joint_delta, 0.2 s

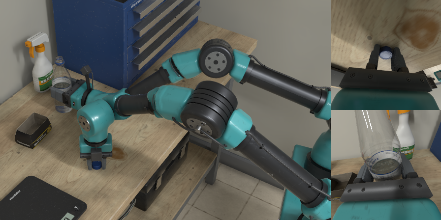R joints -9 70 64 -158 50 -36, 953 -28 90, 99 -14 1, -14 -99 0, 61. L joints -10 50 81 -25 55 141, 730 182 14, 0 0 -100, -90 -44 0, 31. Camera 249 1160 1172, 20 -73 -65, -95 -32 6

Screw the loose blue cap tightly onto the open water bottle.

R500500500500500499494 L500500500500500500494
